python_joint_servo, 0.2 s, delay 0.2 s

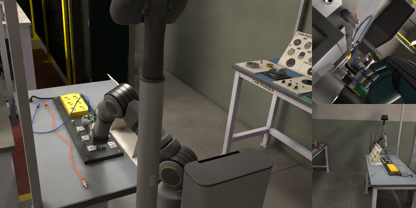R joints -37 45 -21 105 32 -50 -89, 641 91 995, 75 -65 -12, 66 75 -1, 25, tips 13 20 104, 18 58 106, 3 57 105. Torso joints 588. Base. Camera -624 437 1702, 80 -41 -43, -44 -90 5
arm.servo_j([-0.650, 0.786, -0.358, 1.837, 0.556, -0.869, -1.557])
arm.gripper.move(0.025)
arm.move_thumb(0.013, 0.020, 0.104)
arm.move_index(0.018, 0.058, 0.106)
arm.move_middle(0.003, 0.057, 0.105)
torso.move(0.588)
base.move(0.000, 0.000, 0.000)

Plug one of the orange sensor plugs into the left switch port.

arm.servo_j([-0.699, 0.662, -0.345, 1.940, 0.577, -0.806, -1.594])
arm.gripper.move(0.024)
arm.move_thumb(0.013, 0.021, 0.104)
